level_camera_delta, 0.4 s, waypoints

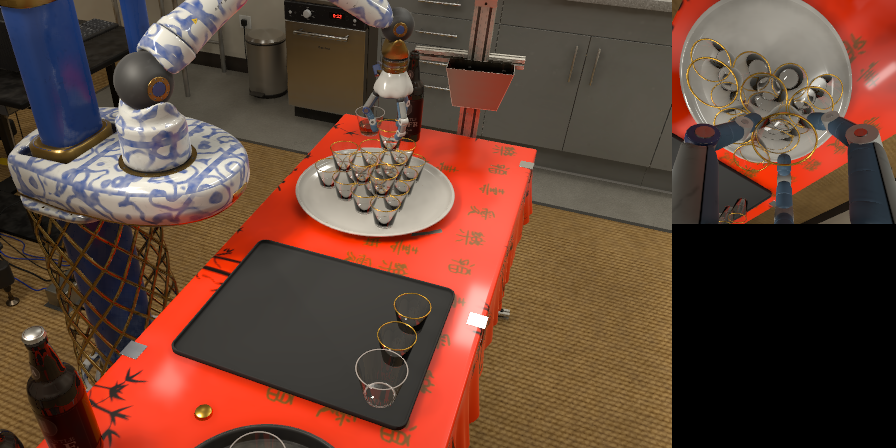R 140 680 1353, 0 100 0, 99 0 -13, 59, tips 0 -37 146, 33 19 146, -33 19 146. Base. Camera 865, 1 58 81, 100 -1 0

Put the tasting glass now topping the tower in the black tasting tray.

R504473452500500500485t500508498i489493497m511494498 B500500500
